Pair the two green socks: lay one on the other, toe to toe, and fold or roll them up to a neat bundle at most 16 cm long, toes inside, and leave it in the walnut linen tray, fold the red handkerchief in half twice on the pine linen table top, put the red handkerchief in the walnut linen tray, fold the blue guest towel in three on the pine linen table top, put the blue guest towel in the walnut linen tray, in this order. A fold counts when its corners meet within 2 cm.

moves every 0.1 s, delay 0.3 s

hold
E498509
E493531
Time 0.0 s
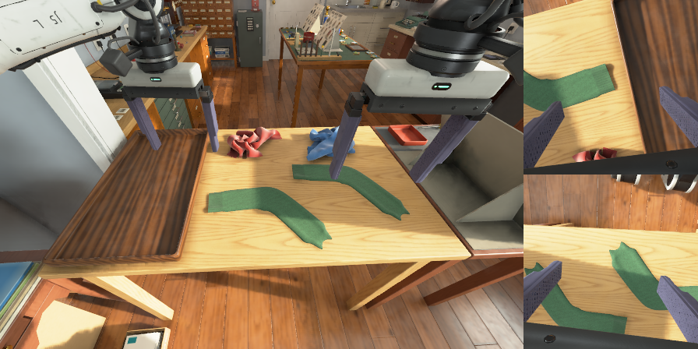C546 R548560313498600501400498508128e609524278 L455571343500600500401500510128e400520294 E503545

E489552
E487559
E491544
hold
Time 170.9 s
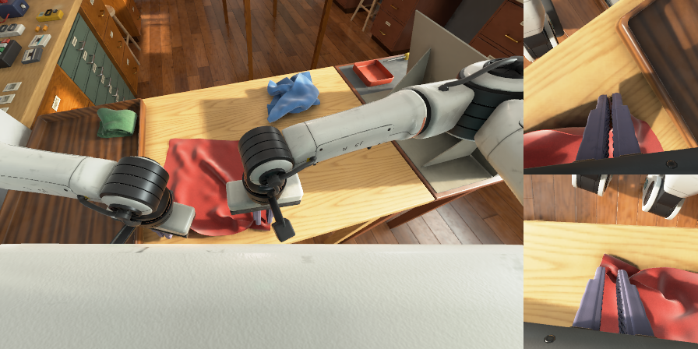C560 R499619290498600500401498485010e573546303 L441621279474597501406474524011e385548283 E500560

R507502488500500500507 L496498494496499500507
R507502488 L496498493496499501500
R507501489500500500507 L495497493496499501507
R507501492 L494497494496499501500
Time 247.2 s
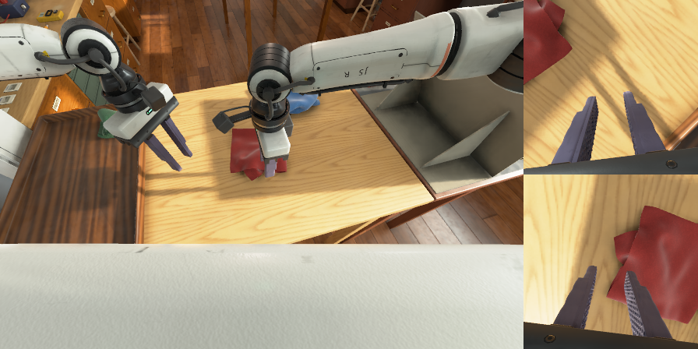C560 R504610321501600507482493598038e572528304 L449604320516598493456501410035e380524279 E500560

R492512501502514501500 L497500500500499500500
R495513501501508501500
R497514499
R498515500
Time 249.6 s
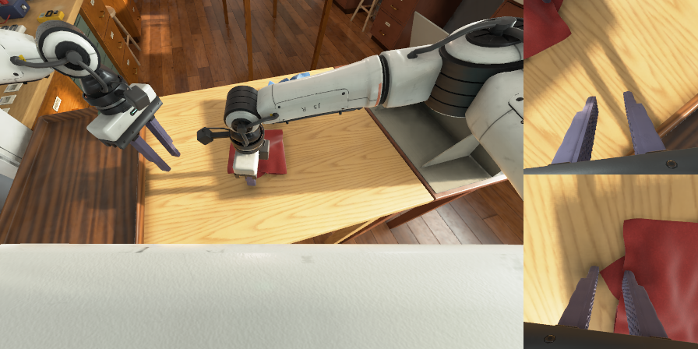C560 R495625321502599510511490599033e562536306 L442604320517598495463501407035e376525275 E500560

R500491500498486500500
R500497500498484500505
R500500500499483499500
R500500500500483499503
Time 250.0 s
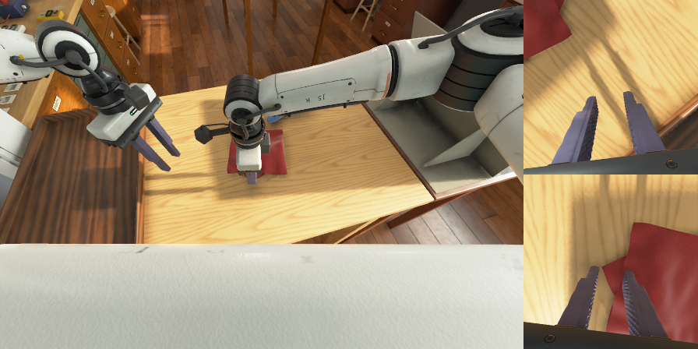C560 R495620320500600508494492600033e563534306 L442604320517598495463501407035e376525275 E500560

R500500500500482499500
R500500500499482500500
R500500500499483500500
R500500500499483500500
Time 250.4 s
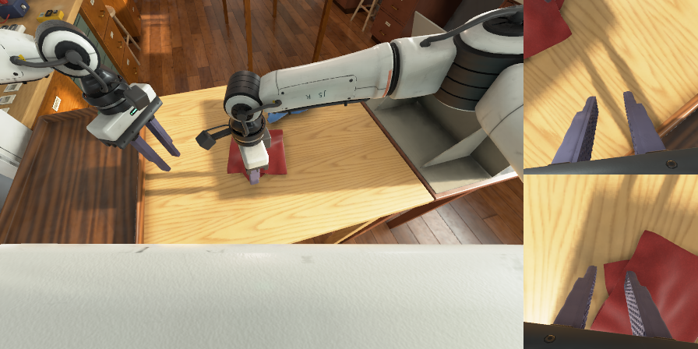C560 R495620321500600506469494595038e563534305 L442604320517598495463501407035e376525275 E500560

R499500500499483499500
R500500500500483499503
R500500500500482500500
R500500500499482500505
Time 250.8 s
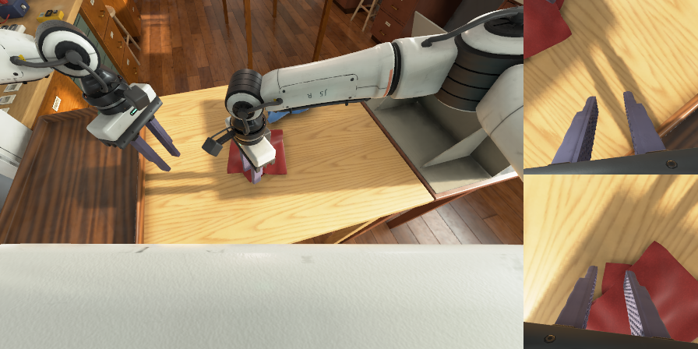C560 R494620322498600505444495583036e564534305 L442604320517598495463501407035e376525275 E500560

R499500500499483499500
R499500501500483499500
R500500501500482500500
R500501501499482500500
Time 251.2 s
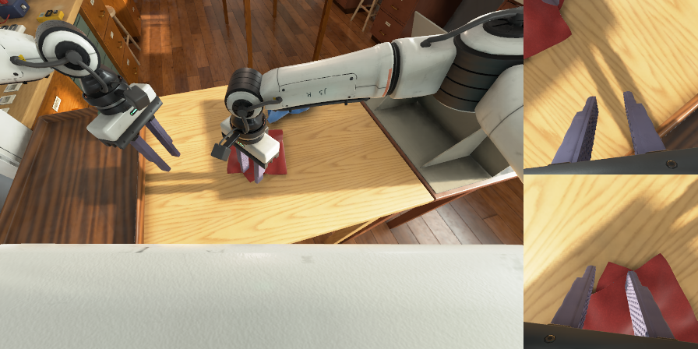C560 R494620322498600503424496565041e563534305 L442604320517598495463501407035e376525275 E500560

R500501501499483499500
R499500501499483499503
R499500501500483500500
R500501500500484500500
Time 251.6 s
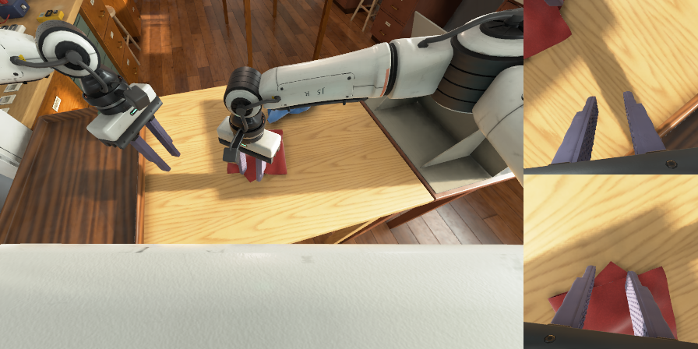C560 R493620323498600502410497542041e563535305 L442604320517598495463501407035e376525275 E500560

R500503500500490499500
R500506501
R500509501
R500511501
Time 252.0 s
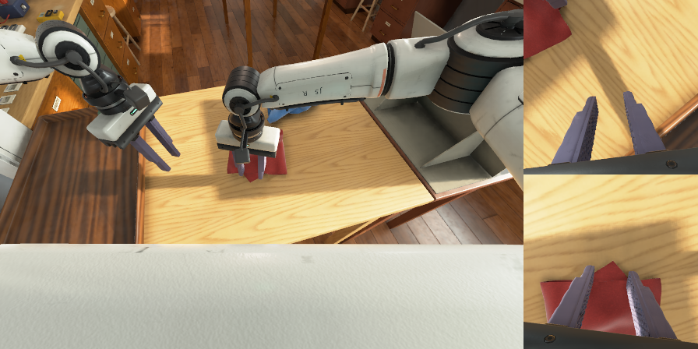C560 R492620324498600501402498520044e562535305 L442604320517598495463501407035e376525275 E500560

R499511501
R499510500
R500505500
R501505500499500500500
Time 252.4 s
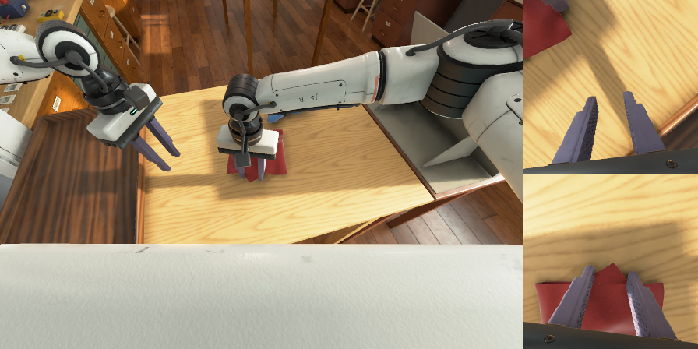C560 R492624324499600501402499519044e561537305 L442604320517598495463501407035e376525275 E500560

hold
hold
hold
R501505500500500500495
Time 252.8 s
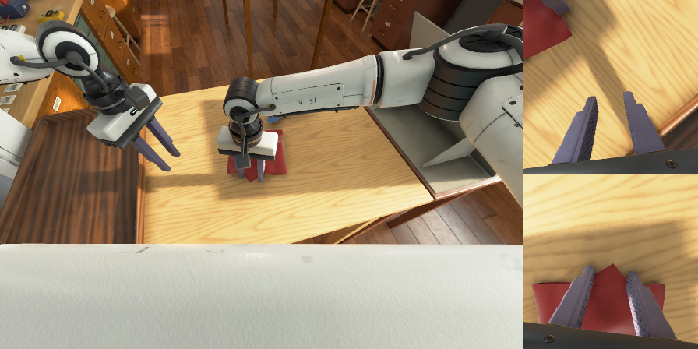C560 R491625324498600501402498518044e561538306 L442604320517598495463501407035e376525275 E500560

hold
R501505499499500499500
hold
hold
hold
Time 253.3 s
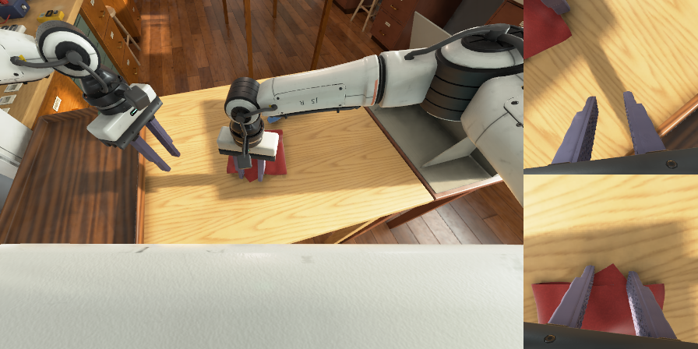C560 R492625324498600502402498518044e561538306 L442604320517598495463501407035e376525275 E500560

R502505499499500499494
hold
R502505499499500499494
hold
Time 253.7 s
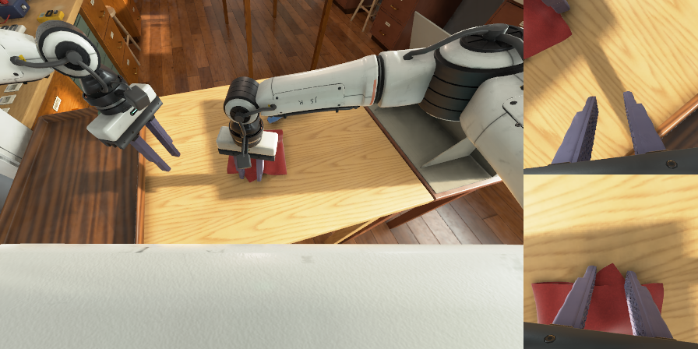C560 R491625324498600501402498518033e561538306 L442604320517598495463501407035e376525275 E500560

R502505498499501499494
hold
R503505498499500499494
hold
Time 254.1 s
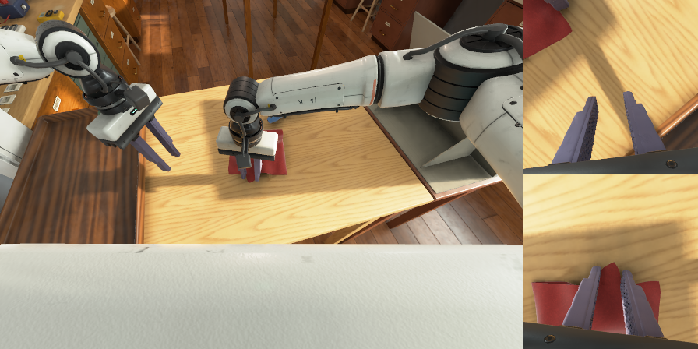C560 R491625324498600501402498518022e561538306 L442604320517598495463501407035e376525275 E500560

R503505498499500499494
hold
R503505499499501499496
hold
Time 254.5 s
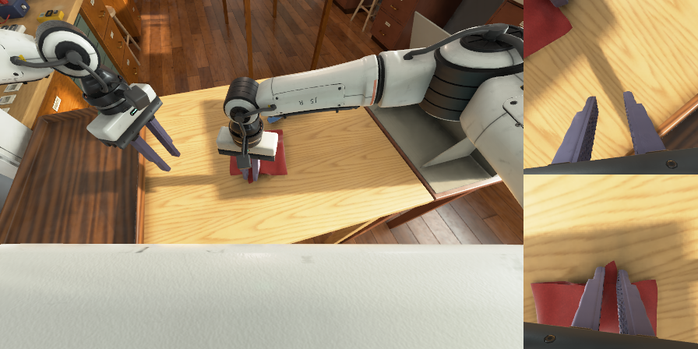C560 R491625324498600501402498518012e561538306 L442604320517598495463501407035e376525275 E500560

hold
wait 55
R507501496499503499500
R511496493499505499500e509492500
R512493493500506500495
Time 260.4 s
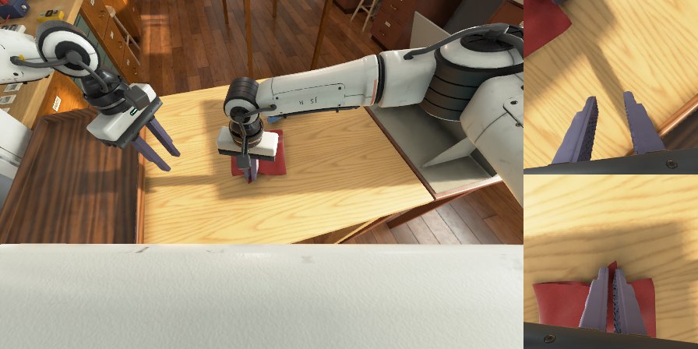C560 R492625324498600501402498518008e561538306 L442604320517598495463501407035e376525275 E500560

R510491493500507500500
R509491493499507500500
R509491493499506500500
R509490493500506500500
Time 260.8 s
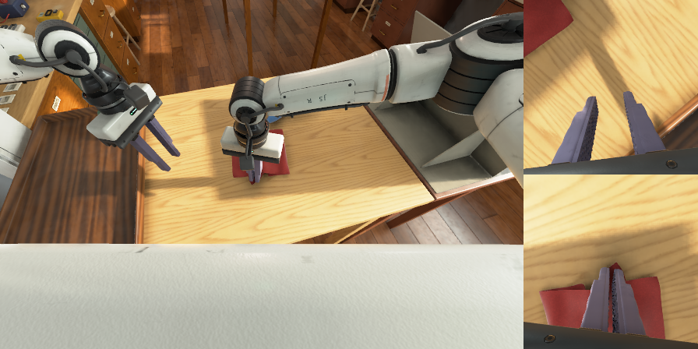C560 R495623322499600501403498524006e565535305 L442604320517598494463501407035e376525275 E500560

R509491494500506500500
R505495497
R502499499
hold
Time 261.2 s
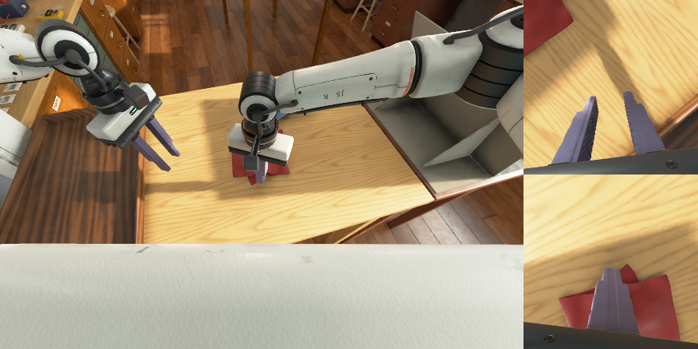C560 R499619319499600501406498534000e570532305 L442604320517598495463501407035e376525275 E500560

hold
R500500500
R499500500500502500507 L499500500
R497500502501508500500 L494499498
R494500503501514501510 L488498496
R491500505501518501500 L486498495
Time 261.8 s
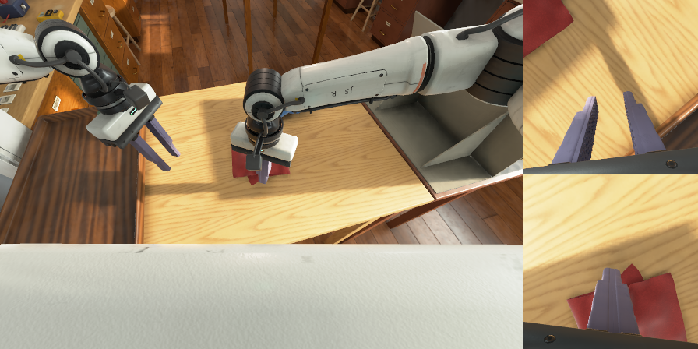C560 R501617318499600501407498536000e571531304 L442604320517598495463501407035e376525275 E500560

R489501506502518501505 L486499495
R488501507502518501500 L485499496
R487500508502518501505 L485498496
R487500508502518501500 L485497495
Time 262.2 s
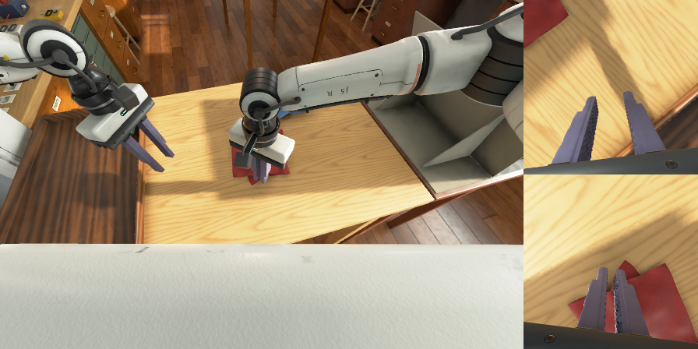C560 R499617319498600502415497553010e569532305 L438603319517598495463501407035e373525271 E500560

R486501508502518502505 L485497494
R486501508501518502500 L485498495
R486500507501518501505 L487498496
R487500507502518501500 L493499498
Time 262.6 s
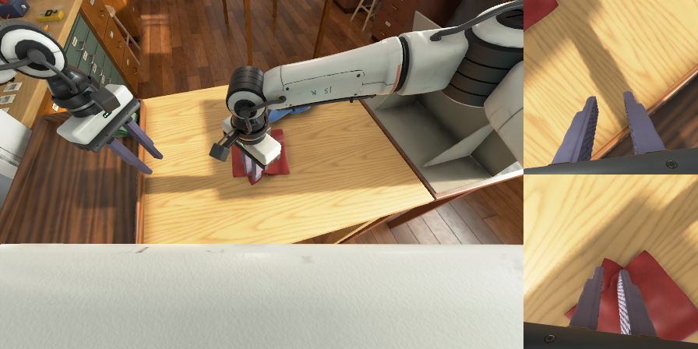C560 R494618321498600506433494574020e564533305 L431602317517598495463501407035e370526266 E500560

R488500507502517501505
R489500506502517502500 L500500500
R491500504502518502505
R493501503502518501500
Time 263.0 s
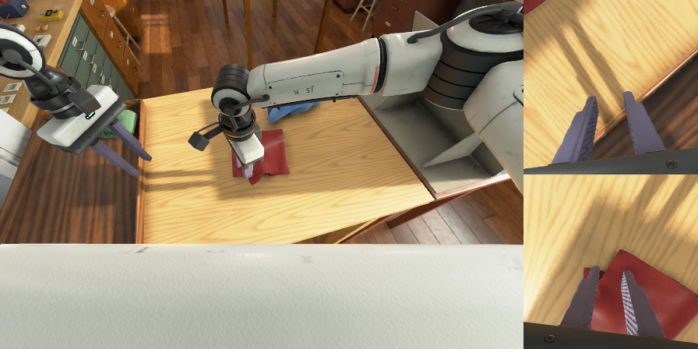C560 R489618324498600508456492589030e558534306 L426601315517598495463501407035e368527261 E500560

R496501502502517501500
R497504500501510501500
R498507499
R498511500500500500500
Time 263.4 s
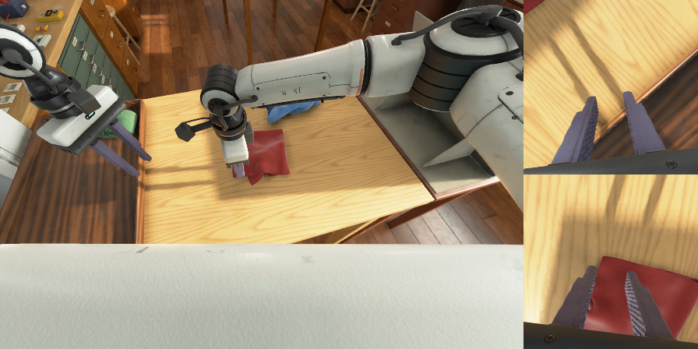C560 R485618325499599511482489598040e554534305 L426601315517598495463501407035e368527262 E500560

R498513501
R499513500
R499511500
R500506500
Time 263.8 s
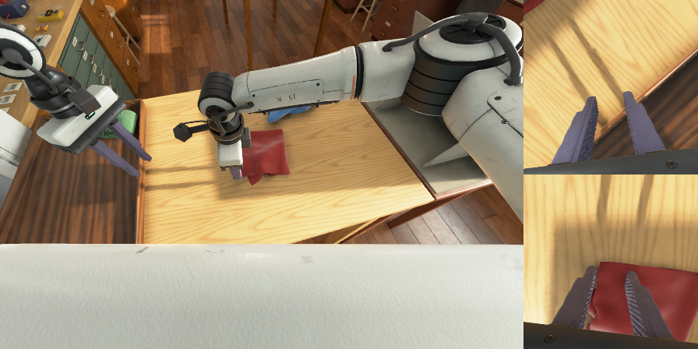C560 R484621325499599512491488599040e553536305 L426601315517598495463501407035e368527262 E500560

hold
hold
R500505500503500500500
R500505500505500500500
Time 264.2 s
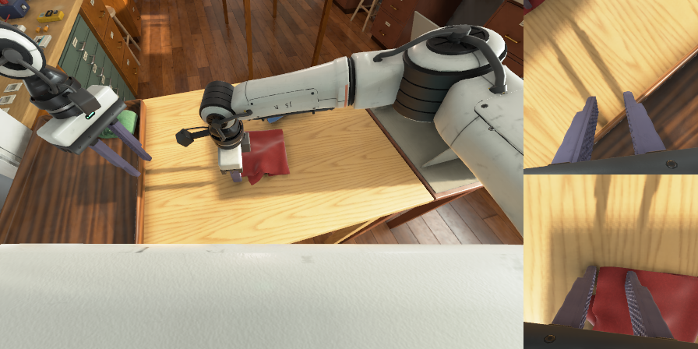C560 R483624325499599512491488599040e552538305 L426601315517598495463501407035e368527262 E500560

R500506500505500501500
R500506501505500501496
R500507501504500500500
R500507503502500500492
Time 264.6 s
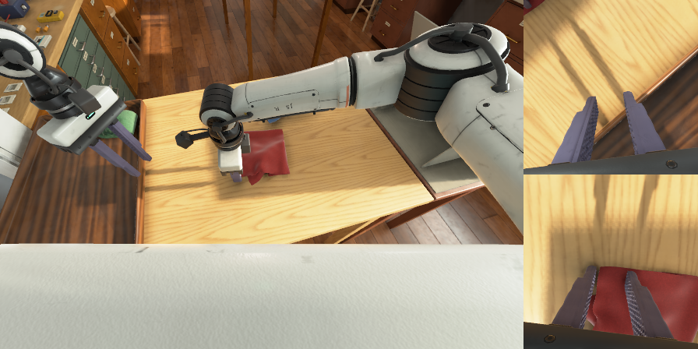C560 R483624325499599515491485598039e552537305 L426601315517598495463501407035e368527262 E500560

hold
R500507504501500500487
R499506509
R499506511503501500493
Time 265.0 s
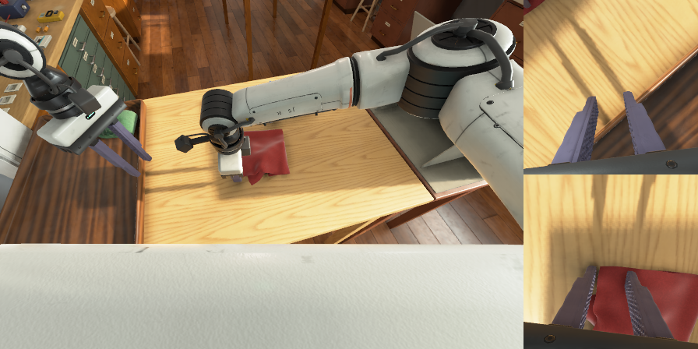C560 R484624325499598519491481598040e552537306 L426601315517598495463501407035e368527262 E500560

R500506511
R500505507503500501494
R500505508
R500505508502501500495
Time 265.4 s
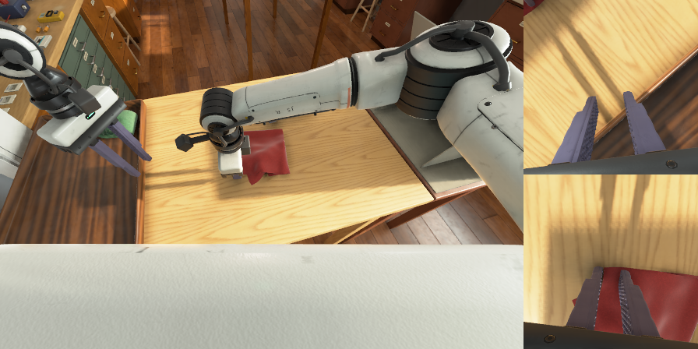C560 R483624325499598518490482598023e552537305 L426601315517598495463501407035e368527262 E500560

R500504509
R500504506502500500495
R499503507
R499503505502500500497
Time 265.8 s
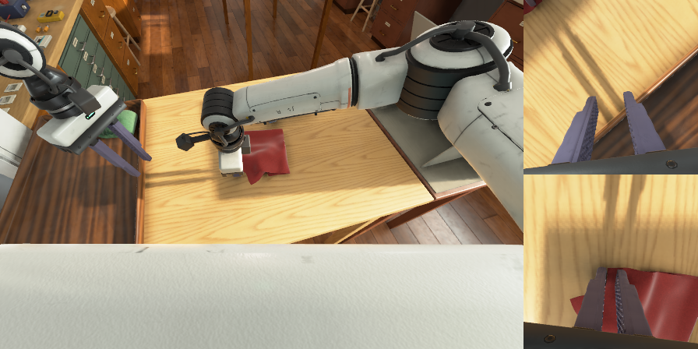C560 R483624326499598518491482598014e552537306 L426601315517598495463501407035e368527262 E500560

hold
R500502503501500500495
R500502504
R500502504
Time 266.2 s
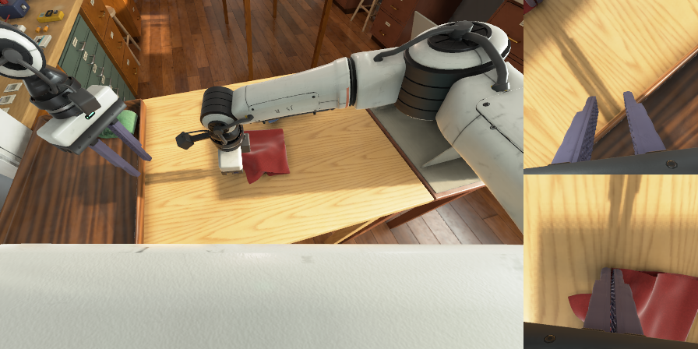C560 R483624328499598519490481598003e552537305 L426601315517598495463501407035e368527262 E500560

hold
hold
hold
hold
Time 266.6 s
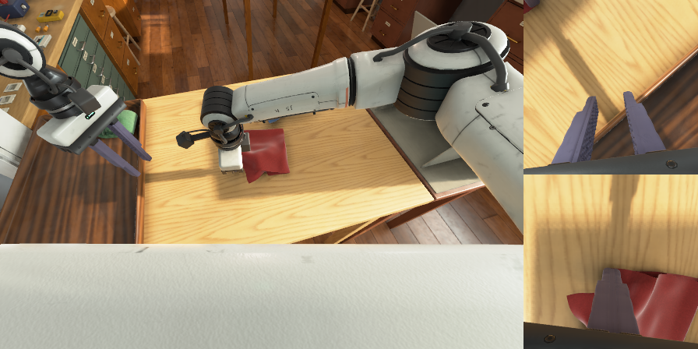C560 R483625329499598520490480598000e552537305 L426601315517598495463501407035e368527262 E500560

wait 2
R500494502
R500487502e501488501
R499484500 Le501498501
R499485500499500500514
R500490503498502500513
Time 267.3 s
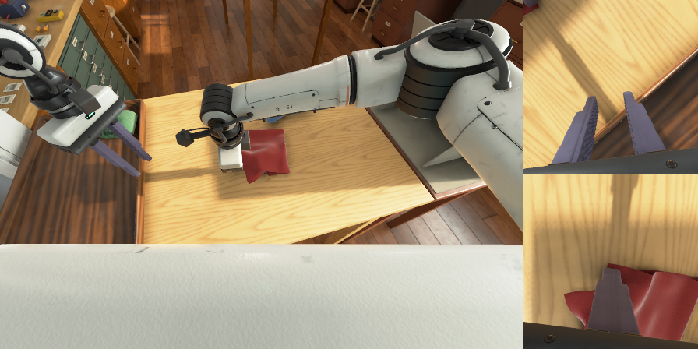C560 R483623329499598520491480597000e552537305 L426601315517598494463501407035e368527261 E500560

R500496505496503500526
R499497508495503500500
R499498512495504500525
R499499514495504500500
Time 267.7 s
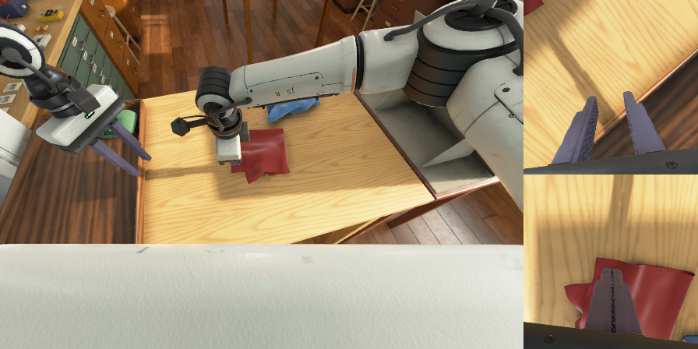C560 R483617330499598518492482598012e552532305 L426601315517598495463501407035e368526262 E500560

R499499516495504500538
R498499515496504500500
R498500514496504499513
R499500511496503499500
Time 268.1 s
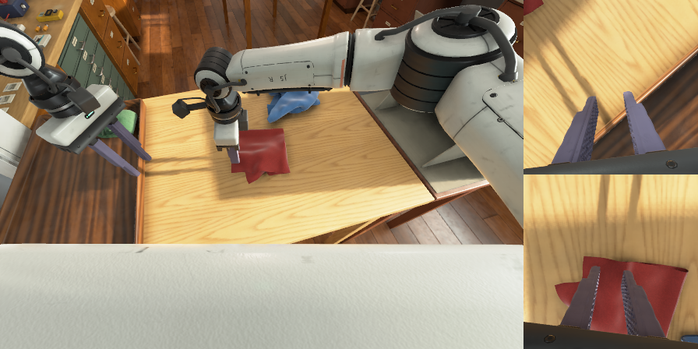C560 R483616335500599510498490599040e549534305 L426601315517598495463501407035e368526262 E500560

R500500508496503500500
R500503504
R501506501
R500510500500500500500
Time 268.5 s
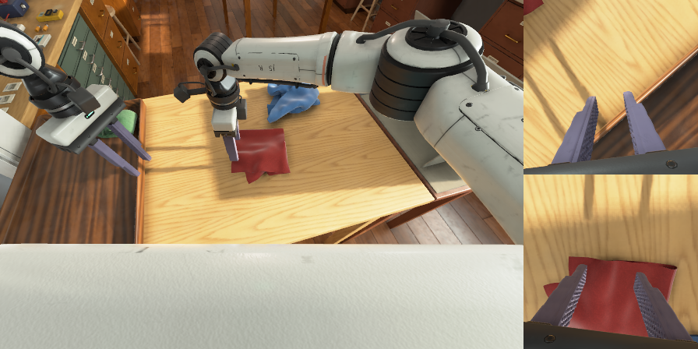C560 R482616341501600503503497600064e544536304 L426601315517598495463501407035e368526262 E500560

R500513500
R499513500
R500510500
R500506500
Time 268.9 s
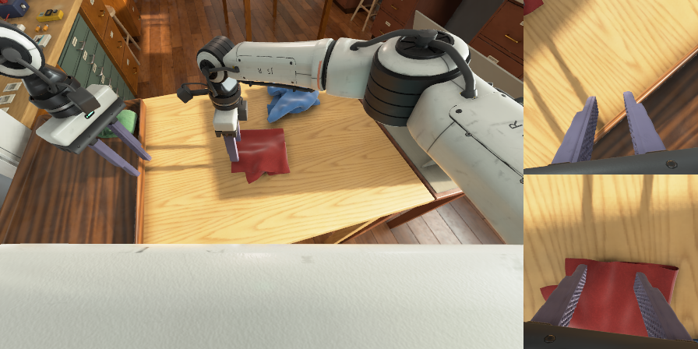C560 R482619341501600502504498600064e542538304 L426601315517598495463501407035e368526262 E500560

hold
hold
hold
R500500501500500500490
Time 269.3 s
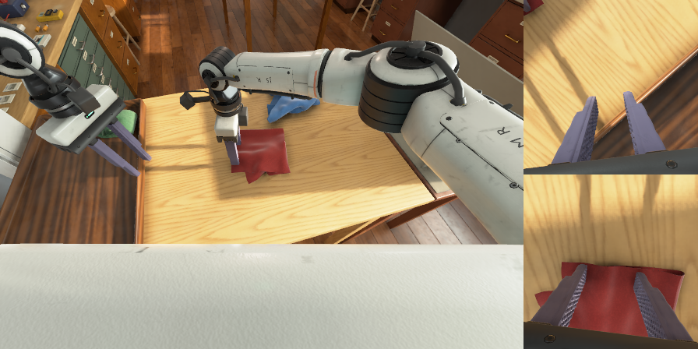C560 R482623341501600502504498600064e541541303 L426601315517598495463501407035e368526262 E500560

hold
R500500501
hold
hold
hold
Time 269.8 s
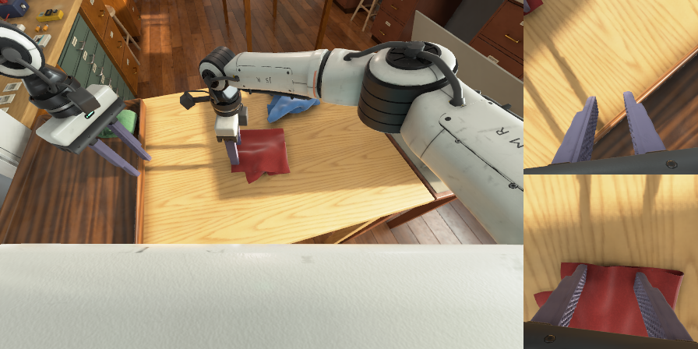C560 R482623342501600502504498600064e541541303 L426601315517598495463501407035e368526262 E500560

hold
hold
R500500500500500500491
hold
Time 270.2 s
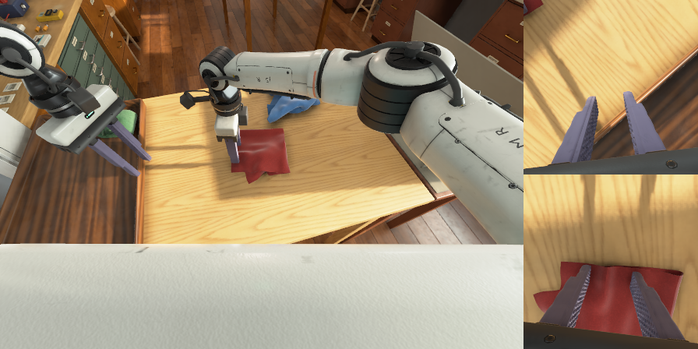C560 R482623342501600502504498600054e541541303 L426601315517598495463501407035e368526262 E500560

hold
hold
R500501501500500500490
R500501501500500500490
hold
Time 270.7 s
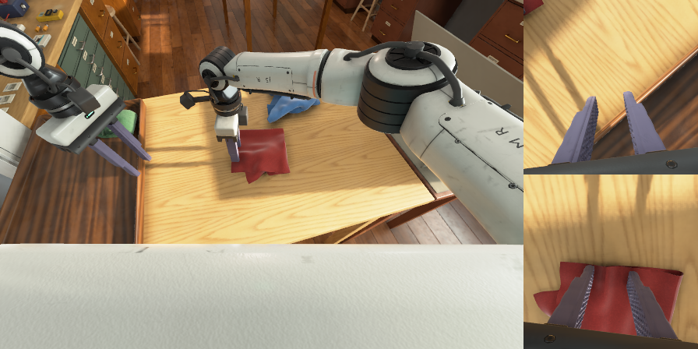C560 R482623342501600502504498600045e541541303 L426601315517598495463501407035e368526262 E500560

hold
R500500501500500500492
hold
R500500501
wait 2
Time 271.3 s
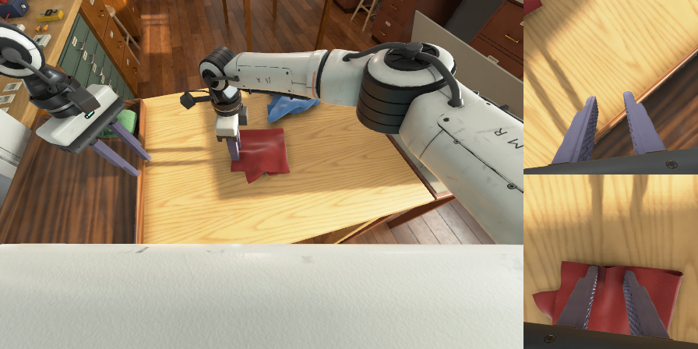C560 R482623342501600502504498600035e541541303 L426601315517598495463501407035e368526262 E500560

hold
R500500500500500500490
R500499501500500500490
hold
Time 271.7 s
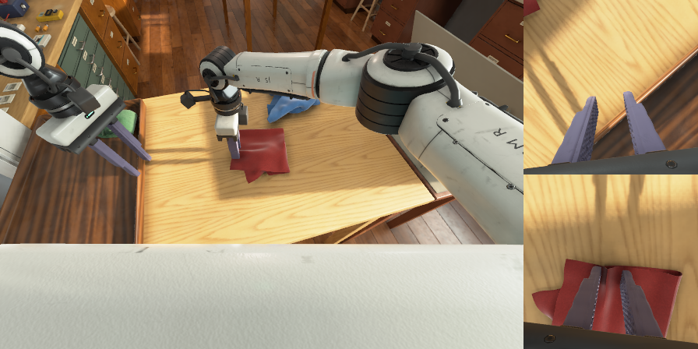C560 R482623342501600502504498600027e541541303 L426601315517598495463501407035e368526262 E500560

hold
R500500500500500500493
hold
R501500501500500500495
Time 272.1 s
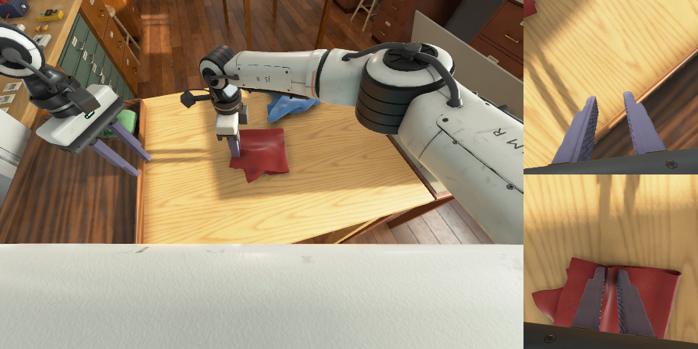C560 R482623343501600502504498600017e540541303 L426601315517598495463501407035e368526262 E500560

R501500501500500500495
R500500501
hold
hold
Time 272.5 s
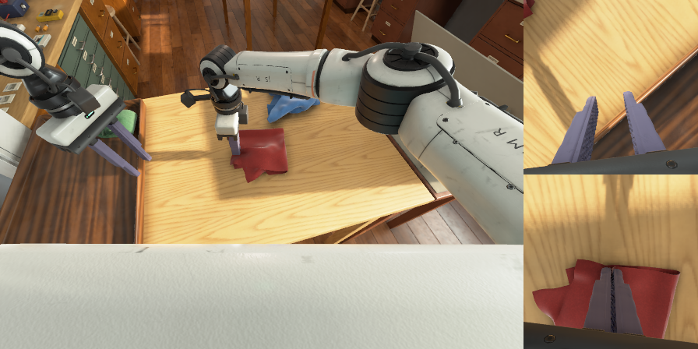C560 R482623343501600502504498600002e540541303 L426601315517598495463501407035e368526262 E500560

hold
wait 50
R502495499500504500500
R504489499500507500500
R506484499500508500500
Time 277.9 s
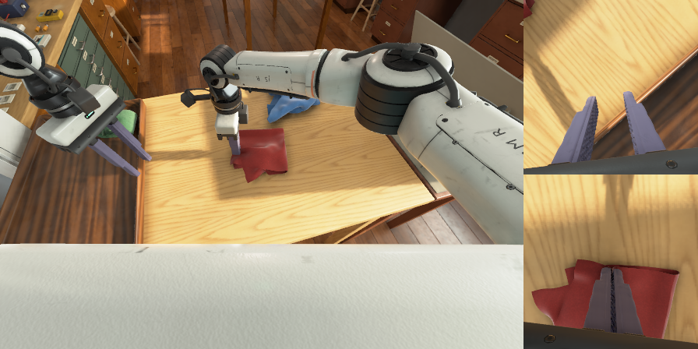C560 R482623343501600502504498600002e540541303 L426601315517598495463501407035e368526262 E500560

R508482498500509500500
R509482498500509500500
R510482499500509500500
R511482498500512500500
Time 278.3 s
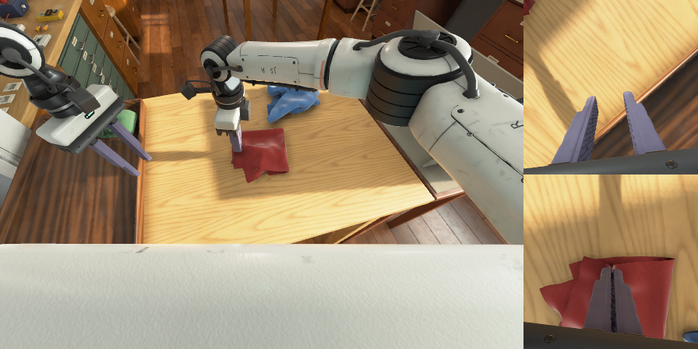C560 R484618342501600502514498599002e543539304 L426601315517598495463501407035e368526262 E500560

R512482497500515500500
R515482496499516500500
R517481496499516500500
R518480495500516499500
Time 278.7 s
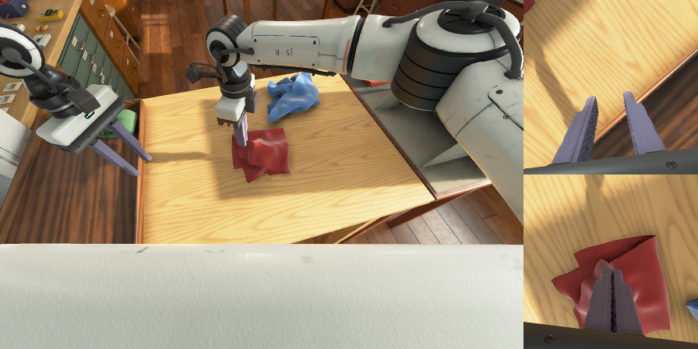C560 R489610341501600502531498595002e550533305 L426601315517598495463501407035e368526262 E500560

R519480494500516499500
R521481494499516500500 L501500500500505501500
R522482495499516500500 L504500500501511502504
R522483495500517500500 L508499500502513502500
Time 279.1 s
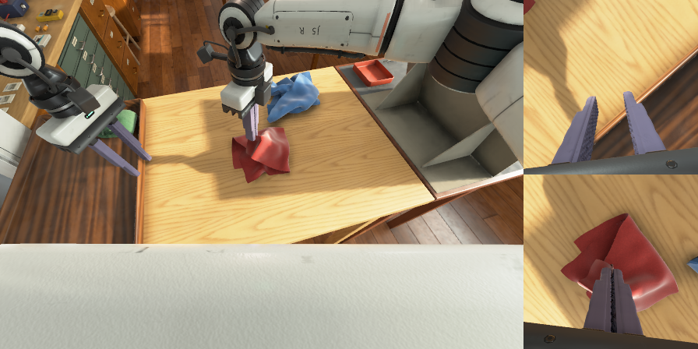C560 R496602338502600502553497585002e558528305 L426601315517598495463501407035e368526262 E500560

R521484494500517500500 L511499499502513501500
R521486495500516500500 L514500499502513501500
R521489496499516499500 L517501500502513502505
R521491497499516499500 L520500500502513502500
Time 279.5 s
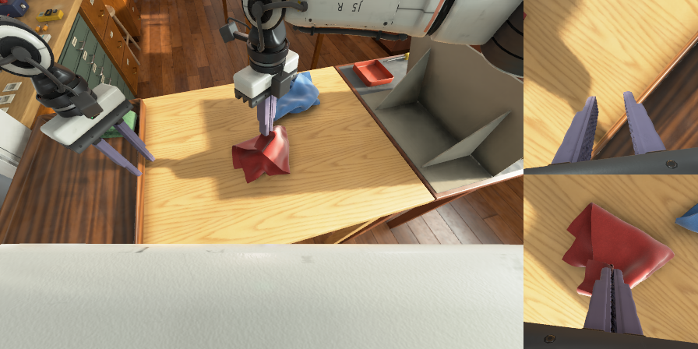C560 R505594335502600502573498569002e568522304 L428601315514599494450502414035e369525264 E500560

R522492497499516500500 L521500500501513501497
R524492498500516500500 L523500500501513501500
R525492499500516500500 L524500500502513502500
R525493498500516500500 L526500500502513502500e516493520
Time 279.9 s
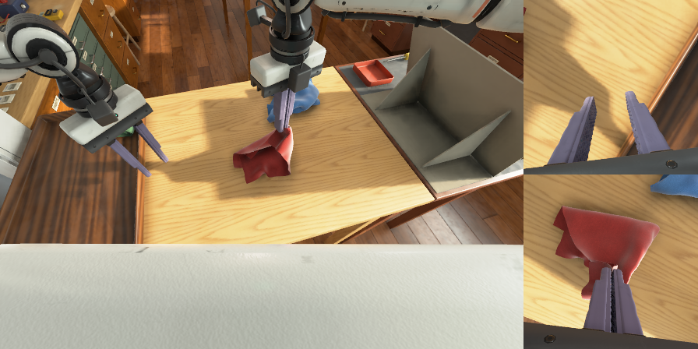C560 R513589333502600501587498549002e577519302 L436601315510599494433502426040e373524270 E500560

R525494498500516500500 L527500500502513501500
R524494498500517499500 L527499500502513501500
R524494498499517499500 L526500500502513501500
R524493498499516500500 L525500500502513501500
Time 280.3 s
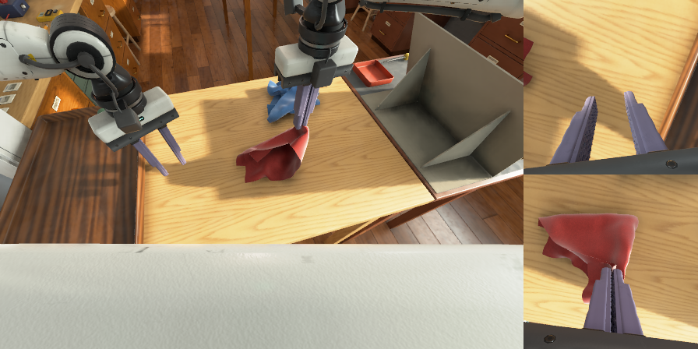C560 R523586332502600501597498526002e587517298 L447601315506600495420502440037e379523278 E500560

R523494498500516500500 L523501500502513501500
R520495499500516500500 L521501499502513501505
R517496499500516499500 L518500500502512501503
R514496499500516499500 L514500501502512502500e515495510
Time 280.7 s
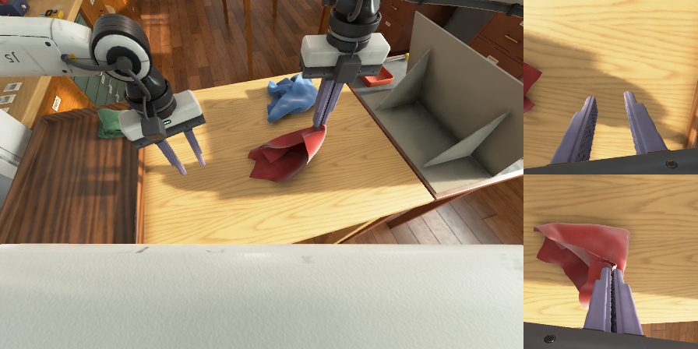C560 R533583331502600500600498501002e595515294 L458601314503600497409502458037e387521287 E500560

R512497499500515500500 L511500500501512502500
R507498500499509500500 L507500500501508501500
hold
hold
